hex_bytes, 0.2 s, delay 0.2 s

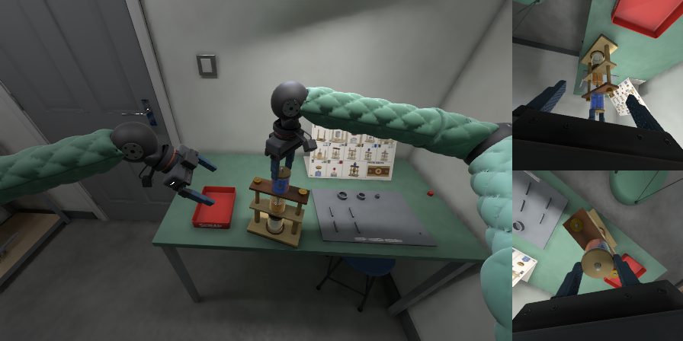R 78 375 452, 0 100 0, -69 0 -73, 56. L -127 380 400, 64 75 17, -8 -16 98, 110. Base. Camera 685, 0 64 77, 100 0 0

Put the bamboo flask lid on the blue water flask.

7FD8078298008008009467FD7FB7FD800800800009800800800
